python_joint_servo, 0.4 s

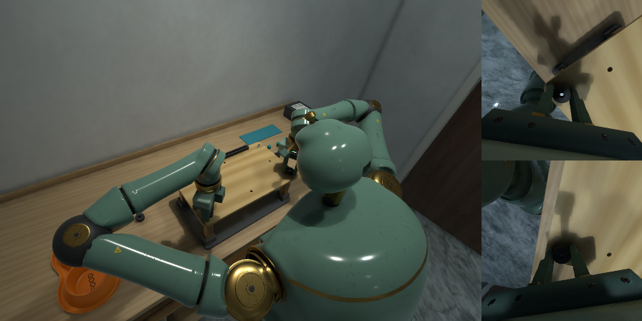R joints 128 48 -91 133 -104 112 -69, 369 -172 165, 0 0 -100, 88 47 -1, 30. L joints 125 48 -87 134 -105 114 90, 368 171 165, 0 0 -100, 66 -76 0, 30. Torso joints 207. Base. Camera -14 386 772, 57 -48 -67, -58 -81 8
right.servo_j([2.230, 0.845, -1.582, 2.330, -1.807, 1.956, -1.211])
right.gripper.move(0.030)
left.servo_j([2.182, 0.843, -1.526, 2.335, -1.840, 1.998, 1.563])
left.gripper.move(0.030)
torso.move(0.207)
base.move(0.000, 0.000, 0.000)

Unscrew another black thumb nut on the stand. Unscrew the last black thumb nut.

right.servo_j([2.297, 0.850, -1.644, 2.335, -1.760, 1.897, -2.098])
right.gripper.move(0.000)
left.servo_j([2.139, 0.843, -1.469, 2.337, -1.875, 2.043, 2.452])
left.gripper.move(0.000)
torso.move(0.206)
